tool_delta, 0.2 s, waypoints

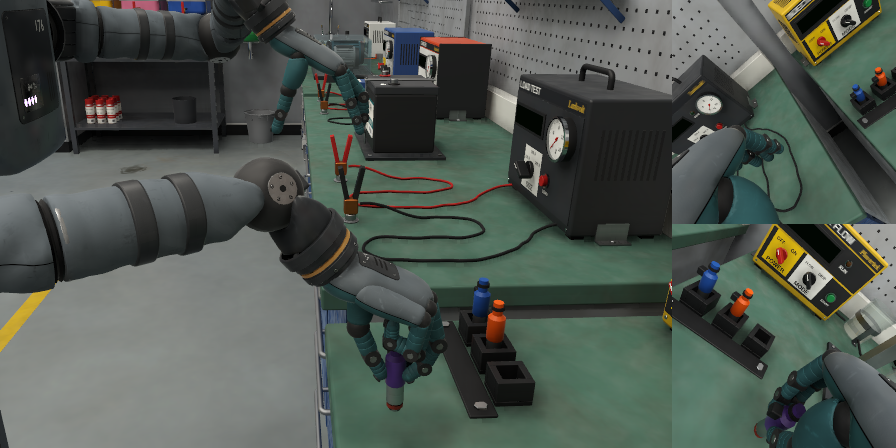R 63 346 508, 9 100 1, 99 -9 7, 10, tips 14 32 124, 24 57 126, 6 59 125, -10 42 56, -22 42 51. L -22 177 843, 0 100 0, -100 0 -7, 96, tips 15 12 123, 21 -106 124, 4 -106 125, -13 -107 122, -28 -104 102. Camera 426, 0 36 93, 100 -1 0

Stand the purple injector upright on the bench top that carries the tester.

R500498516500500500490t502515495i498491497m500494497r500500500l500500500 L500500500500500500500
